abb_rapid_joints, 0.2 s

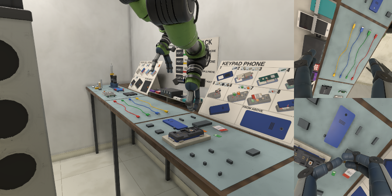R joints -19 20 56 1 -115 -1, 477 -76 71, 1 3 -100, 94 34 2, 2, tips 0 -11 130, 12 6 129, -12 11 131. L joints 1 58 12 -1 -115 -2, 637 237 217, -10 0 -100, -100 0 10, 126, tips 0 75 145, 12 -74 147, -12 -74 147. Torso joints 817. Base. Camera -132 -477 280, 66 72 -21, 74 -68 -2
T_ROB_R: MoveAbsJ [-19.4,19.9,56.1,1.0,-114.7,-0.8], vmax, fine, tool0;
T_ROB_R: g_MoveTo 1.8;
T_ROB_R: Set_thumb [0.0,-10.6,129.5];
T_ROB_R: Set_index [11.5,5.8,129.2];
T_ROB_R: Set_middle [-11.5,10.9,131.4];
T_ROB_L: MoveAbsJ [1.5,57.7,12.1,-1.1,-115.3,-1.6], vmax, fine, tool0;
T_ROB_L: g_MoveTo 126.1;
T_ROB_L: Set_thumb [0.0,75.2,145.4];
T_ROB_L: Set_index [11.5,-74.1,146.5];
T_ROB_L: Set_middle [-11.5,-74.1,146.5];
Set_torso [816.8];
Set_base [0.0,0.0,0.0];

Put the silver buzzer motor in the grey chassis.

T_ROB_R: MoveAbsJ [-15.9,12.7,65.4,6.5,-114.7,4.7], vmax, fine, tool0;
T_ROB_R: g_MoveTo 0.0;
T_ROB_R: Set_thumb [0.0,-7.4,127.6];
T_ROB_R: Set_index [11.5,5.6,129.3];
T_ROB_R: Set_middle [-11.5,6.3,129.1];
Set_base [-0.2,0.1,0.0];
